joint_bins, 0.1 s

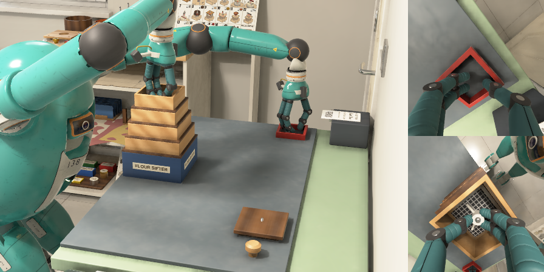R joints 144 48 -76 104 123 -94 -54, 376 4 211, -2 0 -100, -81 59 2, 10, tips 0 -13 145, 12 14 146, -12 14 146. L joints 119 56 -101 38 -63 82 50, 690 354 32, 5 -5 -100, 71 70 0, 22, tips 0 20 145, 12 -19 146, -12 -18 147. Torso joints 379. Base. Camera 832 -1354 688, -23 90 -38, 97 25 1

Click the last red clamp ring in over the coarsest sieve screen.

128 128 128 128 128 128 128 0 128 128 128 128 128 128 128 128 128 128 128 128 128 128 128 128 110 128 128 128 128 125 129 128 125 129 128 128 128 128
